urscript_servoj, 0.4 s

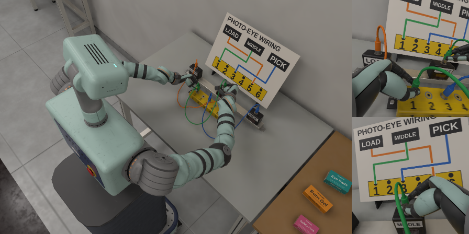R joints 54 19 -53 54 30 -18 100, 666 -7 106, 28 78 -56, 95 -29 6, 1, tips 14 30 104, 13 50 106, 6 38 52. L joints 44 40 -60 78 34 -19 110, 584 102 63, 19 -80 -56, -96 -28 8, 2, tips 12 -29 104, 14 -49 106, 6 -38 54. Torso joints 346. Base. Camera -157 -516 1212, 39 41 -83, 73 -69 0
servoj([0.9466, 0.3376, -0.9165, 0.9360, 0.5266, -0.3216, 1.7451]) # right
rq_move(251) # right
set_thumb([0.014, 0.030, 0.104]) # right
set_index([0.013, 0.050, 0.106]) # right
set_middle([0.006, 0.038, 0.052]) # right
servoj([0.7630, 0.7032, -1.0444, 1.3573, 0.5963, -0.3343, 1.9129]) # left
rq_move(248) # left
set_thumb([0.012, -0.029, 0.104]) # left
set_index([0.014, -0.049, 0.106]) # left
set_middle([0.006, -0.038, 0.054]) # left
set_torso([0.346])
set_base([0.000, 0.000, 0.0000])

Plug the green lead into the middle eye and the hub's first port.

servoj([0.9543, 0.3155, -0.9367, 0.8713, 0.5291, -0.2725, 1.7252]) # right
rq_move(255) # right
set_thumb([0.016, 0.057, 0.090]) # right
set_index([0.019, 0.021, 0.090]) # right
servoj([0.7636, 0.6813, -1.0571, 1.3111, 0.5912, -0.3013, 1.8955]) # left
rq_move(255) # left
set_thumb([0.017, -0.057, 0.090]) # left
set_index([0.019, -0.021, 0.090]) # left
set_middle([0.006, -0.038, 0.053]) # left
set_base([0.000, 0.000, -0.0001])
